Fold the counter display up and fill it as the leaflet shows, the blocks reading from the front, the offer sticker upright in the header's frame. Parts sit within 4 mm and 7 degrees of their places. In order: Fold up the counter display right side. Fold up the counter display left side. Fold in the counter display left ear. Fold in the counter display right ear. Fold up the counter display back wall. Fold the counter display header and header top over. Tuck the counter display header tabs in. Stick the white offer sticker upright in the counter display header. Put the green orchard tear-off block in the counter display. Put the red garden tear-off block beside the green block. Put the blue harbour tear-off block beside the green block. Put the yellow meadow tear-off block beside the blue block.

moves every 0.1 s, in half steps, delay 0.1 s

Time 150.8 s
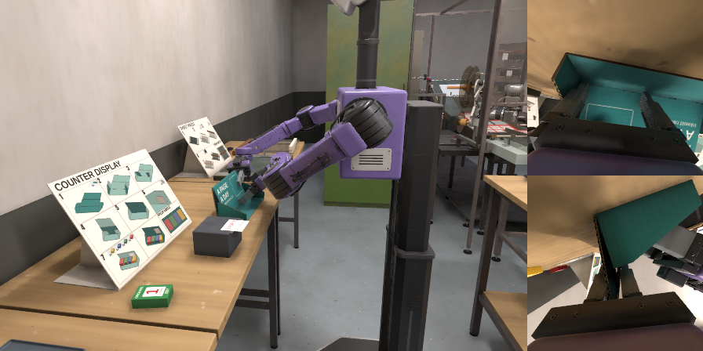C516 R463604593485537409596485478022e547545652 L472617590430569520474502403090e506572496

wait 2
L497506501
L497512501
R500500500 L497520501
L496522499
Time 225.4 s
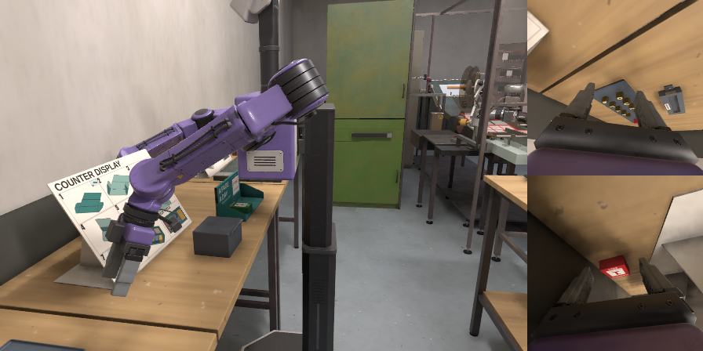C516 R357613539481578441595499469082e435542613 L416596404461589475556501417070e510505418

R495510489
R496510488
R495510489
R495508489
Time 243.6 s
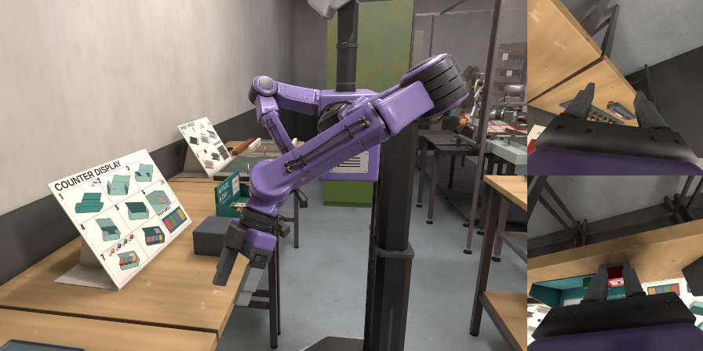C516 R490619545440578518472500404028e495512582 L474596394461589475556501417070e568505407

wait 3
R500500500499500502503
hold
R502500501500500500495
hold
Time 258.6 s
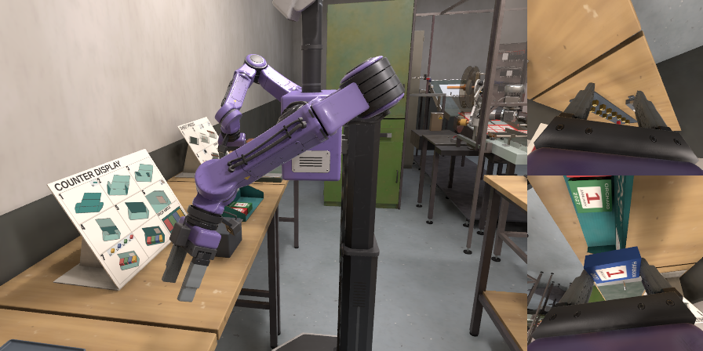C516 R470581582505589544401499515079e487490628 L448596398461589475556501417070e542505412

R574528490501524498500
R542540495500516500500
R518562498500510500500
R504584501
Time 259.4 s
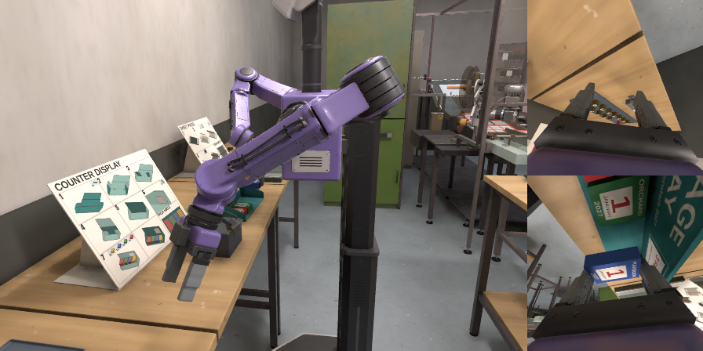C516 R482599580512589544404499528079e478502625 L448595398461589475556501417070e542505412

R498554499
hold
R500508500
hold
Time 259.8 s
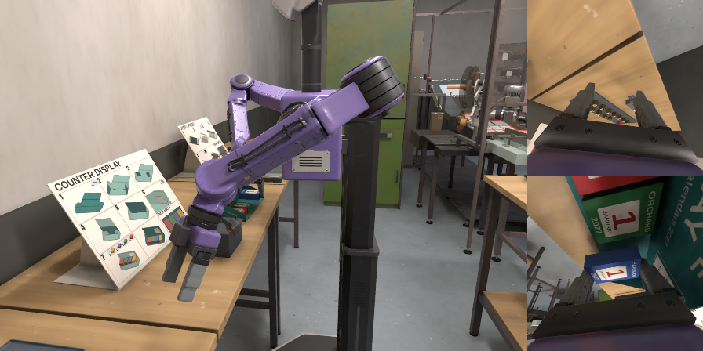C516 R482611580512589543404499528079e474509623 L448596398461589475556501417070e542505412

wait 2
R498502499
R497506498
R497510498
R495512497
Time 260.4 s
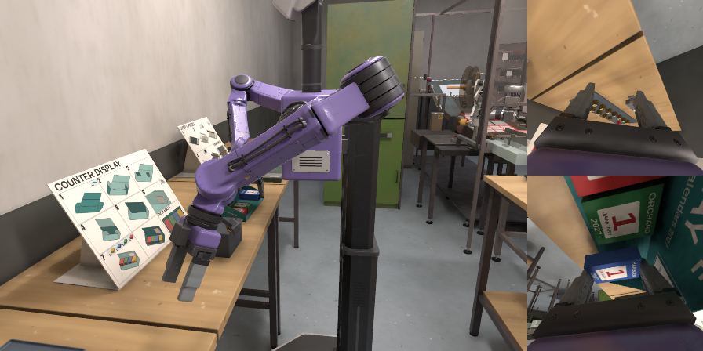C516 R482611580512589543404499528079e474510623 L448596398461589475556501417070e542505412

R495514497
R495514497
R497514498
R498514499
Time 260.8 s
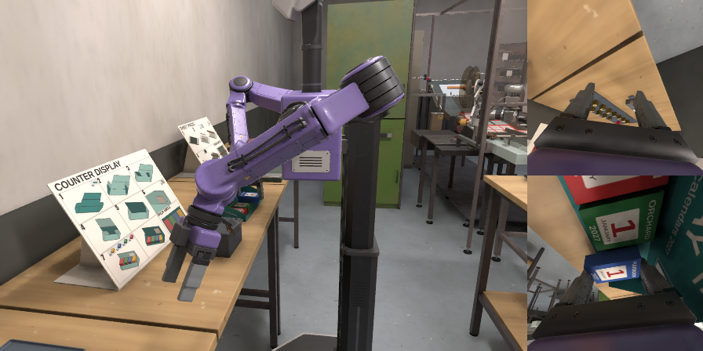C516 R481614580512589543404499528079e473511622 L448596398461589475556501417070e542505412

R498514499
R500514500
R500514500
R500516500
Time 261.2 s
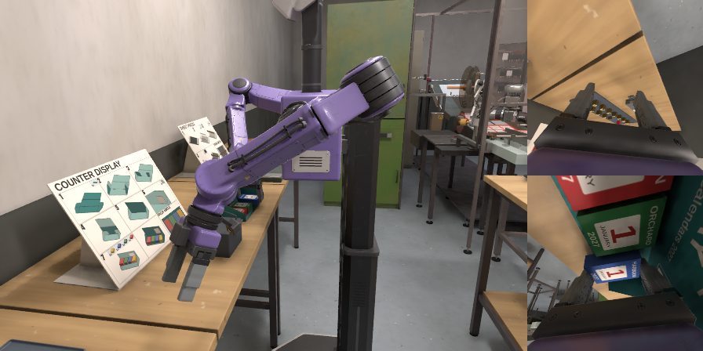C516 R480616579512589543404499528079e473513621 L448596398461589475556501417070e542505412

R499516502
R499516502
hold
R500506500
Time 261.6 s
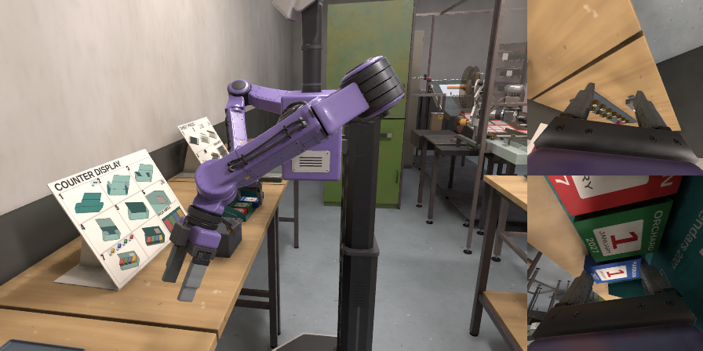C516 R480619580512589543404499528079e472515620 L448596398461589475556501417070e542505412

R500500500
hold
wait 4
R500500500500500500514
R500500500500500500510
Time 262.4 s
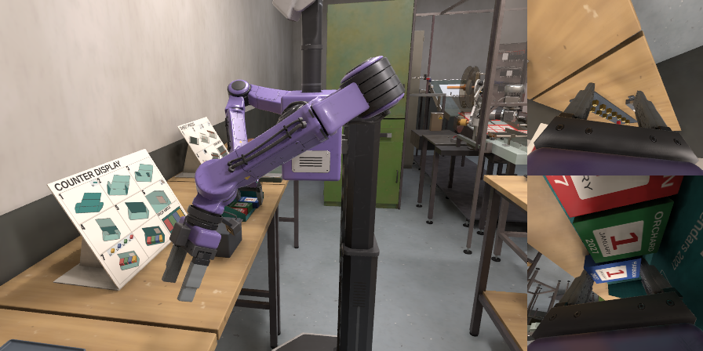C516 R480619580512589543404499528079e472515620 L448596398461589475556501417070e542505412

hold
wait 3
R502498501
R502486501
R502470501
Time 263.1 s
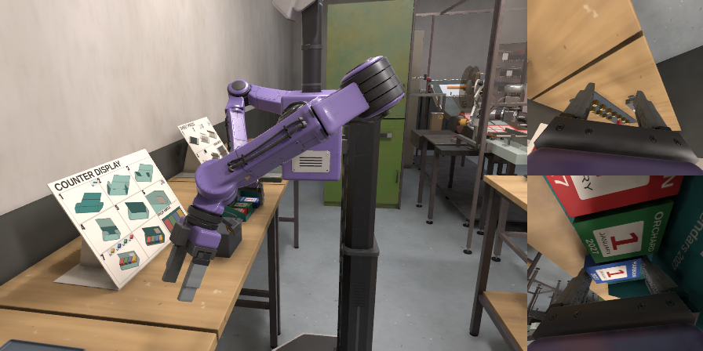C516 R480619580512589543404499528089e472515620 L448596398461589475556501417070e542505412

R500458500
R501456498
R512468496
R524482492500500500493
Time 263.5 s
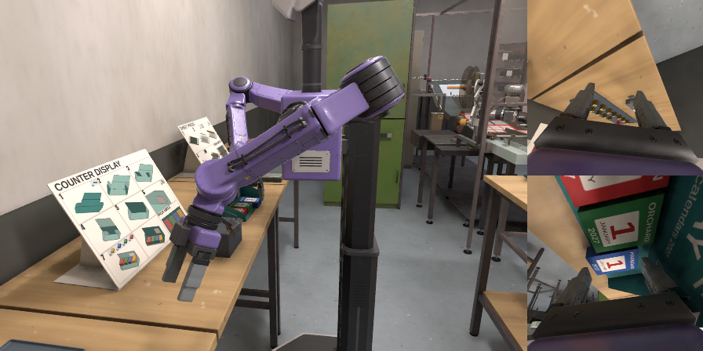C516 R481614580512589543404499528089e473511622 L448596398461589475556501417070e542505412

R545494487
R560498482500500500493
R564504480
R558510481500500500493
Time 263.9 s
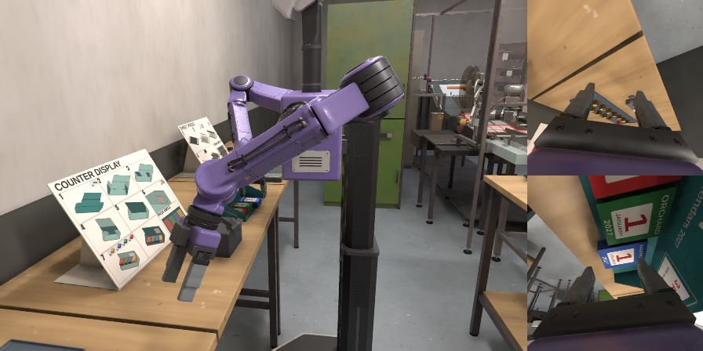C516 R486611578512589543404499528075e473511621 L448596398461589475556501417070e542505412

R541522486
R522530493498500499493
R508532498
R501526498498500499493
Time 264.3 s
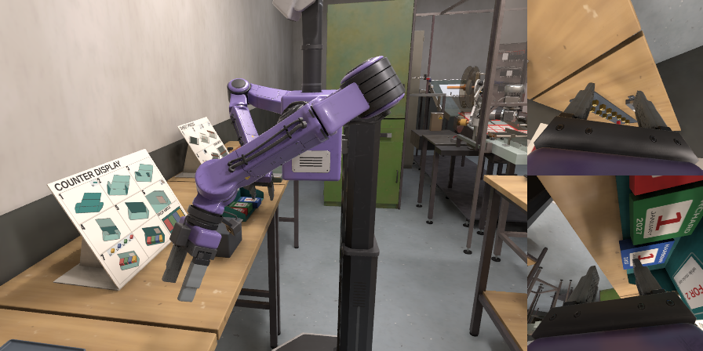C516 R494614575511589543404499528061e471514617 L448596398461589475556501417070e542505412

R500524500
R506524499498500496493
hold
R507522500497498491493
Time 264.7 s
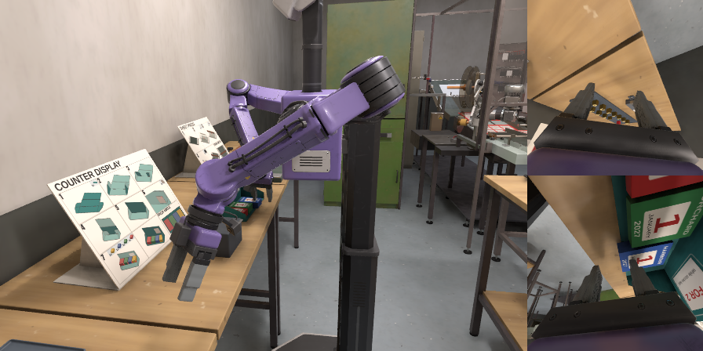C516 R493614575509589544404496529050e471515616 L448596398461589475556501417070e542505412

hold
R509522501495498489493
hold
R511524502497498491493
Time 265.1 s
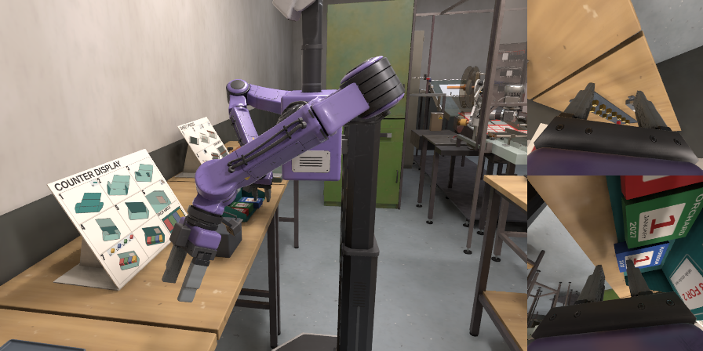C516 R493614575509589545404495529040e470515616 L448596398461589475556501417070e542505412

hold
R511524502497498491493
hold
R513524502495498489493
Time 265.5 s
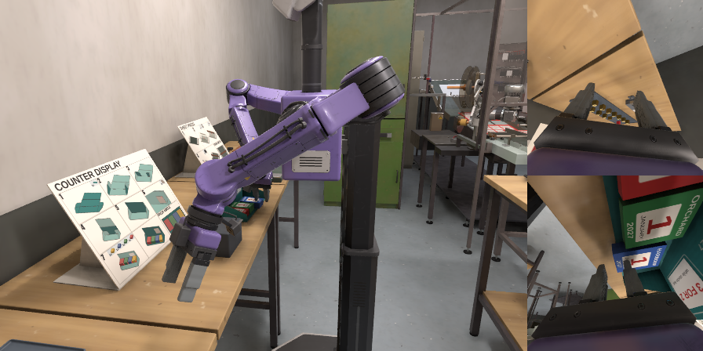C516 R492614575508589545404494529030e470514615 L448596398461589475556501417070e542505412

hold
R509524504495498489493
hold
R504522505497500491529
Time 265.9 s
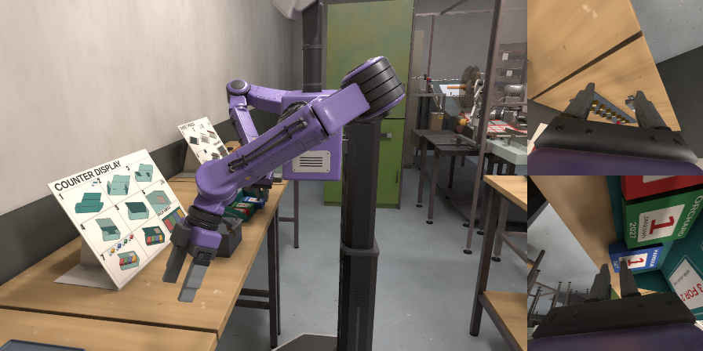C516 R493614575509589545404495528020e470515616 L448596398461589475556502417070e542505412

R502514504
R498504503
R491492503
R489484502
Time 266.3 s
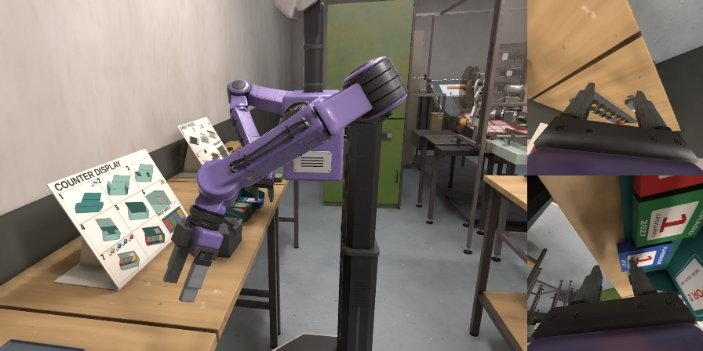C516 R495614574511589544404497528048e471515616 L449596398461589475556502417070e542505412

R493482500
R498486499
hold
hold
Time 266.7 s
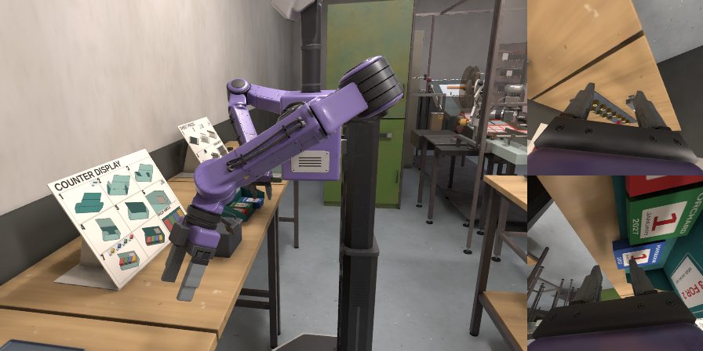C516 R493612575512589543404500528049e471513618 L448595398461589475556501417070e542505412

hold
hold
hold
R508500498499500502460
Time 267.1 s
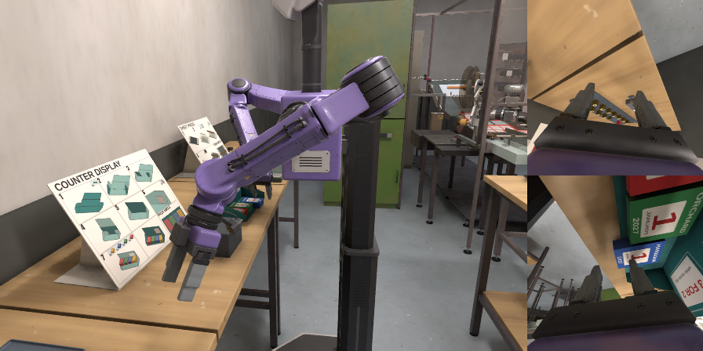C516 R493612575512589543404500528049e471513618 L448595398461589475556501417070e542505412

R514500497499500502460
R519500496499500502460
R518502498
R513502499
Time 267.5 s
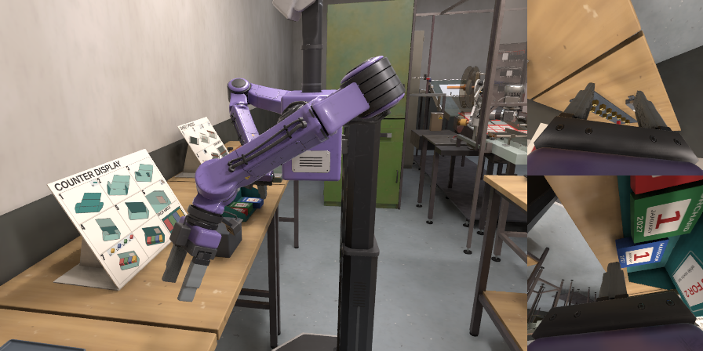C516 R494612574512590543404499528000e471513618 L448595398461589475556501417070e542505412

hold
R503500499
hold
hold
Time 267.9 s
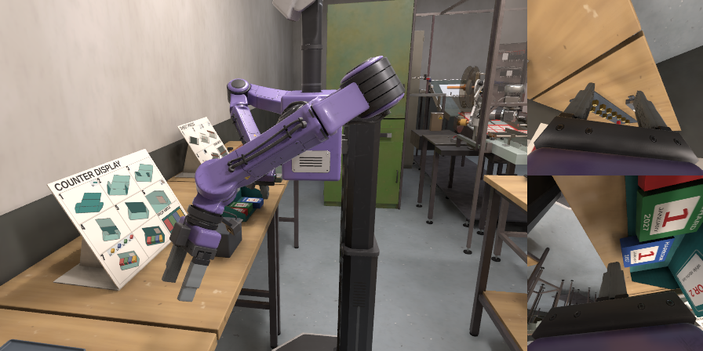C516 R496612574512590543404499528000e471514617 L448595398461589475556501417070e542505412

R502502501
R500508500
R500512500
R500516500
R500516500
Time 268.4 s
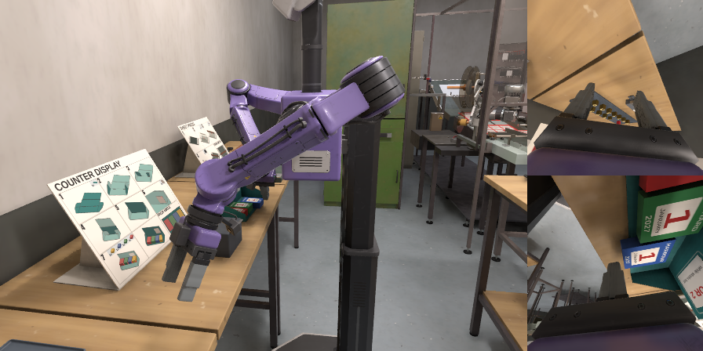C516 R496613574512590543404499528000e471515617 L448595398461589475556501417070e542505412

R502518501
R500516500
R500516500
R500514500
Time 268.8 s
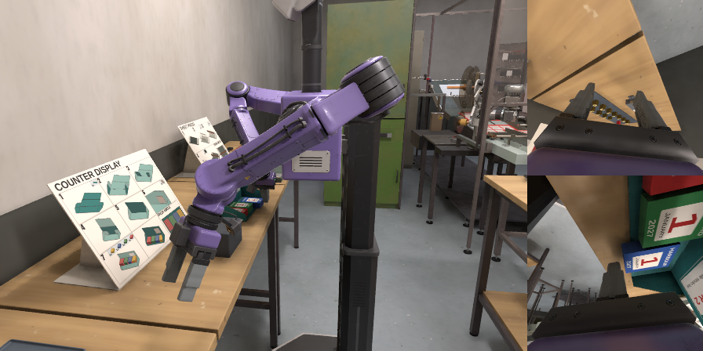C516 R496615574512590543404499529000e470516616 L448596398461589475556501417070e542505412

hold
R502506501
hold
hold
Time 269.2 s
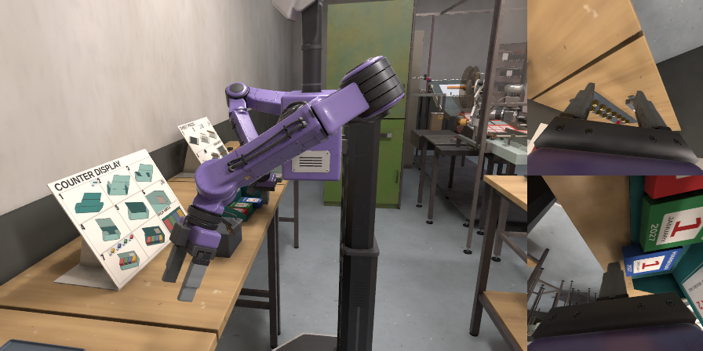C516 R496617574512590543404499528000e470518615 L448596398461589475556501417070e542505412

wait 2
R494500501
R489500502
R485500504
R485500504
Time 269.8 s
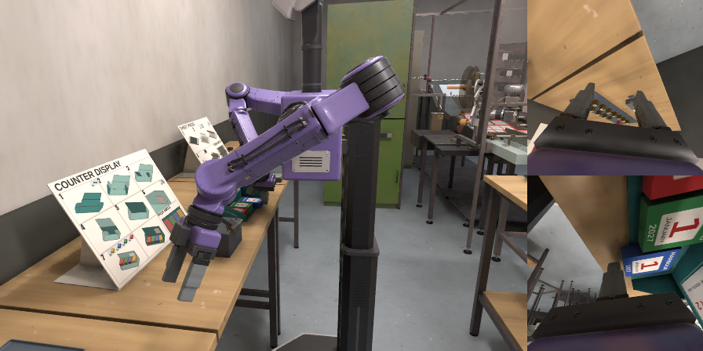C516 R495617574512590543404499528000e470518616 L448596398461589475556501417070e542505412

R485500504
R485500504
R485500504
R485500504
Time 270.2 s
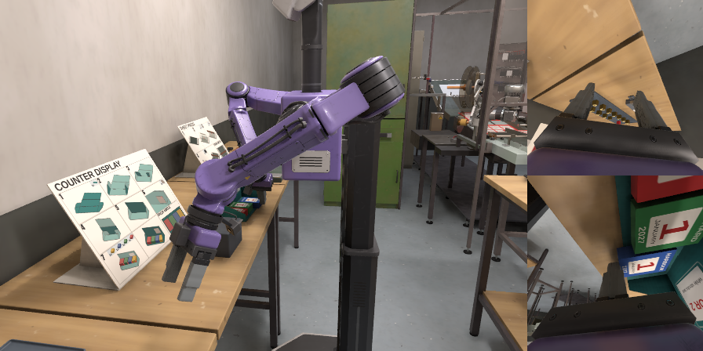C516 R493617575512590543404499528000e470517617 L448596398461589475556501417070e542505412

R485500504
R485500504
R484498506
R484500506
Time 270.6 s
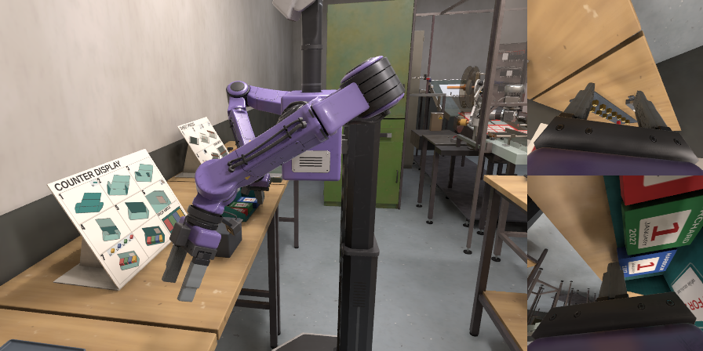C516 R491617576512590543404499528000e471516617 L448596398461589475556501417070e542505412

R485500504
R489500505
R493500503
hold
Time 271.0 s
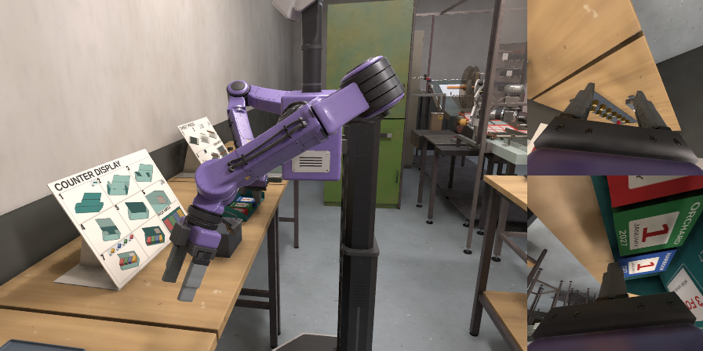C516 R489617576512590543404499528000e471516618 L448596398461589475556501417070e542505412

hold
hold
R497500501
hold
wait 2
